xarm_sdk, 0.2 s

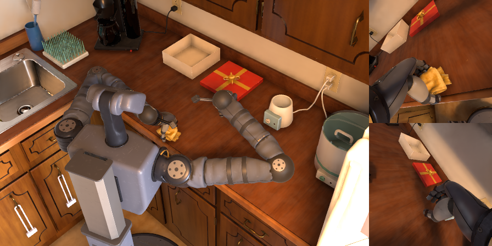R 457 -257 172, 15 3 -99, 96 24 15, 25, tips 15 27 125, 21 67 126, 4 67 125, -13 67 122, -28 69 110. L 399 -34 14, 1 0 -100, -99 11 -1, 66, tips 14 -3 124, 21 -83 125, 4 -85 125, -13 -85 121, -27 -82 109. Camera -739 -687 1381, 63 32 -71, 40 -91 -5
right.set_servo_cartesian([457.3, -257.1, 172.5, 171.2, 0.4, 104.1])
right.set_gripper_position(223)
right.move_thumb(15.0, 26.6, 125.0)
right.move_index(20.9, 67.1, 125.6)
right.move_middle(3.8, 66.5, 125.5)
right.move_ring(-12.6, 67.3, 121.7)
right.move_little(-27.7, 69.0, 109.6)
left.set_servo_cartesian([399.5, -34.4, 14.2, -179.4, 0.0, -96.3])
left.set_gripper_position(580)
left.move_thumb(14.5, -3.4, 123.9)
left.move_index(20.8, -83.0, 125.2)
left.move_middle(4.0, -84.8, 125.1)
left.move_ring(-12.6, -84.5, 121.4)
left.move_little(-27.1, -81.7, 109.5)

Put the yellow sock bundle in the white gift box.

right.set_servo_cartesian([458.8, -257.2, 171.9, 171.3, 0.4, 104.1])
right.set_gripper_position(227)
right.move_thumb(15.0, 26.7, 125.0)
right.move_middle(3.9, 67.2, 125.5)
right.move_ring(-12.6, 67.5, 122.0)
right.move_little(-27.9, 69.2, 109.6)
left.set_servo_cartesian([400.7, -33.6, 9.5, -178.9, 0.3, -96.3])
left.set_gripper_position(371)
left.move_thumb(14.6, -15.6, 123.9)
left.move_index(20.8, -70.9, 125.2)
left.move_middle(4.0, -72.9, 125.1)
left.move_ring(-12.6, -72.6, 121.4)
left.move_little(-27.6, -71.3, 109.5)
